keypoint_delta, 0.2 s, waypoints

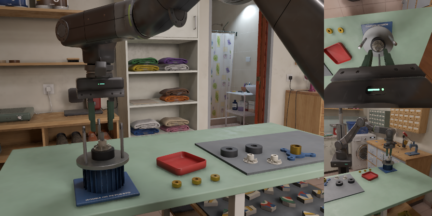R -154 149 671, -1 100 0, -94 -1 -34, 32. Camera 318, 0 16 99, 100 1 0

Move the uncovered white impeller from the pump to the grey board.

R499531498505500504497501501
